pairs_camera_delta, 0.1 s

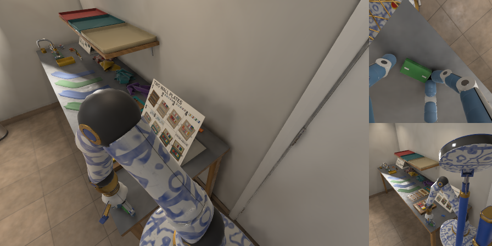R -263 341 690, -1 71 70, -82 -41 40, 40, tips 0 -65 146, 9 5 147, -8 5 147. Base. Head -39 45. Camera 743, 0 -71 -70

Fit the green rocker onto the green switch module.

position x=+1 y=+1 z=+1 grip=+1 thumb thumb_x=+0 thumb_y=-1 thumb_z=+0 index index_x=+0 index_y=+0 index_z=+0 middle middle_x=+0 middle_y=+0 middle_z=+0 | base forward=+0 left=+0 turn_left=+0.0
